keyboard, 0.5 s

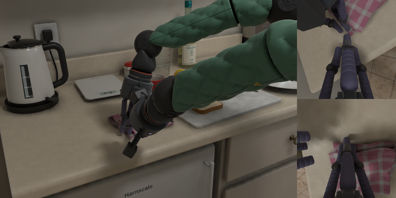R -72 425 785, -28 94 -20, -88 -17 44, 11. L -45 391 721, -35 65 68, 93 26 24, 26. Camera 443, -1 39 92, 100 2 0

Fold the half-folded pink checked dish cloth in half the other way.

R> a1 r1 s2 z19
